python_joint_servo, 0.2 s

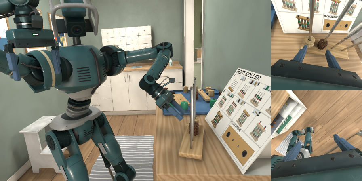R joints 17 119 19 123 -45 102 -141, 259 -326 346, 0 0 -100, 0 -100 0, 110. L joints 100 29 -118 116 -140 80 114, 516 129 93, 71 17 -68, 23 -97 0, 62. Torso joints 408. Base. Camera 807 -593 408, -57 78 -25, 81 58 -7
right.servo_j([0.292, 2.083, 0.336, 2.146, -0.787, 1.776, -2.470])
right.gripper.move(0.110)
left.servo_j([1.737, 0.512, -2.058, 2.031, -2.448, 1.389, 1.987])
left.gripper.move(0.062)
torso.move(0.408)
base.move(0.000, 0.000, 0.000)

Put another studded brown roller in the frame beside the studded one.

right.servo_j([0.293, 2.081, 0.334, 2.148, -0.789, 1.774, -2.469])
left.servo_j([1.809, 0.694, -2.094, 2.183, -2.477, 1.352, 1.924])
